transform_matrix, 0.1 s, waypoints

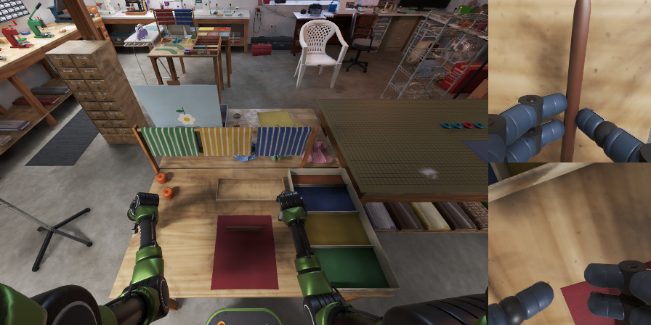R 556 -188 76, 0 0 -100, -97 23 0, 22, tips 0 -20 130, 12 19 131, -12 19 131. L 504 451 54, 0 0 -100, 4 100 0, 7, tips 0 13 146, 12 -10 147, -12 -10 147. Base. Head 0 48. Camera 113 1 941, 67 0 -74, 0 -100 0
right matrix: -0.228 -0.974 0.000 0.556 -0.974 0.228 0.004 -0.188 -0.004 0.001 -1.000 0.076; gripper: 0.022; thumb: 0.000 -0.020 0.130; index: 0.012 0.019 0.131; middle: -0.012 0.019 0.131
left matrix: -0.999 0.036 0.001 0.504 0.036 0.999 0.000 0.451 -0.001 0.000 -1.000 0.054; gripper: 0.007; thumb: 0.000 0.013 0.146; index: 0.012 -0.010 0.147; middle: -0.012 -0.010 0.147
base: 0.000 0.000 0.000
head: -0.001 0.837

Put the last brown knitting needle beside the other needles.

right matrix: -0.228 -0.974 0.001 0.556 -0.974 0.228 0.005 -0.189 -0.005 0.001 -1.000 0.076; index: 0.012 0.018 0.131; middle: -0.012 0.020 0.131
left matrix: -0.984 0.176 -0.001 0.502 0.176 0.984 -0.001 0.414 0.001 -0.001 -1.000 0.063; gripper: 0.000; thumb: 0.000 0.005 0.142; index: 0.012 -0.004 0.144; middle: -0.012 -0.004 0.144
head: -0.004 0.837
